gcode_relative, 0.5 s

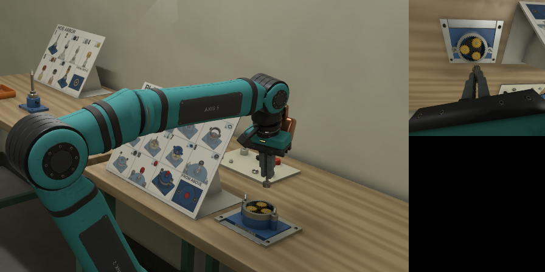R 224 -289 141, 15 -15 -98, 70 71 0, 6. Base. Camera -1027 165 696, 92 -21 -33, -20 -98 5

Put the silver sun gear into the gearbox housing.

G91 G1 X-7.9 Y8.6 Z-36.0 A-0.2 B-0.1 C-0.5 S0.0
